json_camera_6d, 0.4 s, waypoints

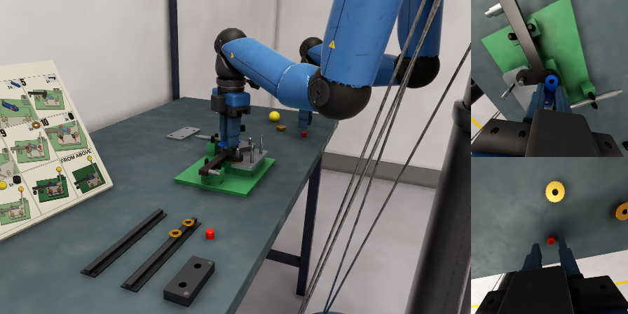R 222 -110 1178, -3 93 37, 43 -33 84, 32. L -14 -42 905, -3 93 37, -57 -32 75, 19. Base. Camera 379, 3 -93 -37
{"right": {"position": [0.222, -0.110, 1.178], "rotation": [-0.904, -0.185, 0.385, 0.426, -0.328, 0.843], "gripper": 0.032}, "left": {"position": [-0.014, -0.042, 0.905], "rotation": [-0.818, 0.192, -0.542, -0.575, -0.320, 0.753], "gripper": 0.019}, "base": [0.000, 0.000, 0.000]}

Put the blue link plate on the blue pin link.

{"right": {"position": [0.222, -0.110, 1.178], "rotation": [-0.904, -0.185, 0.385, 0.426, -0.328, 0.843], "gripper": 0.032}, "left": {"position": [-0.014, -0.038, 0.907], "rotation": [-0.818, 0.192, -0.542, -0.575, -0.320, 0.753], "gripper": 0.015}, "base": [0.000, 0.000, 0.000]}
